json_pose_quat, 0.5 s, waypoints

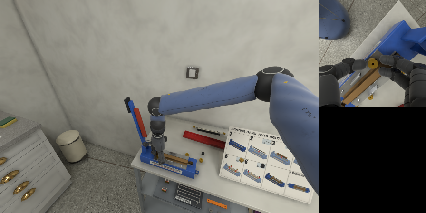R 650 105 82, 0 0 -100, 88 47 0, 28, tips 0 -26 159, 15 24 160, -15 25 160. Camera 146 12 766, 83 14 -54, 16 -99 0
{"arm": {"position": [0.650, 0.105, 0.082], "rotation": [0.001, 0.514, 0.858, 0.001], "gripper": 0.028, "thumb": [0.000, -0.026, 0.159], "index": [0.015, 0.024, 0.160], "middle": [-0.015, 0.025, 0.160]}}

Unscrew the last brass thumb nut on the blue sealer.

{"arm": {"position": [0.652, 0.103, 0.082], "gripper": 0.025, "thumb": [0.000, -0.023, 0.159], "index": [0.015, 0.021, 0.160], "middle": [-0.015, 0.022, 0.160]}}
